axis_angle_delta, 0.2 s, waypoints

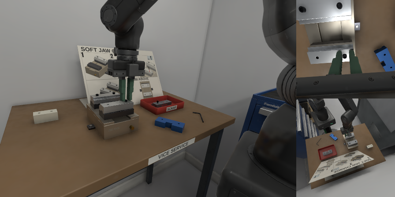R 497 110 112, 0 0 -100, -19 -98 0, 15. Camera 133 418 265, 62 -72 -31, -74 -67 7

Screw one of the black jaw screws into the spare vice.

position: 0.9 -0.1 0.0; rotation: -0.60 -0.78 0.19 0.3; gripper: 1.4
